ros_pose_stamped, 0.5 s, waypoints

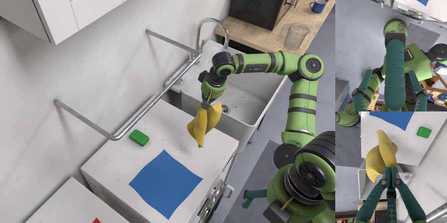R 265 -530 1240, 11 -13 -98, 99 4 11, 4. L 286 -14 1491, 0 0 -100, 0 -100 0, 102. Camera 521 117 2033, -10 -62 -78, -99 16 0
right_pose: {position: {x: 0.2649, y: -0.5301, z: 1.2397}, orientation: {x: 0.692, y: 0.716, z: -0.009, w: 0.087}}
right_gripper: {position: 0.0043}
left_pose: {position: {x: 0.2856, y: -0.0145, z: 1.4914}, orientation: {x: 1.000, y: 0.001, z: 0.000, w: 0.002}}
left_gripper: {position: 0.1020}

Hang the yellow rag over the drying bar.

right_pose: {position: {x: 0.3096, y: -0.5691, z: 1.3470}, orientation: {x: 0.603, y: 0.787, z: -0.014, w: 0.125}}
right_gripper: {position: 0.0060}
left_pose: {position: {x: 0.2860, y: -0.0148, z: 1.4914}, orientation: {x: 1.000, y: 0.001, z: 0.000, w: 0.002}}
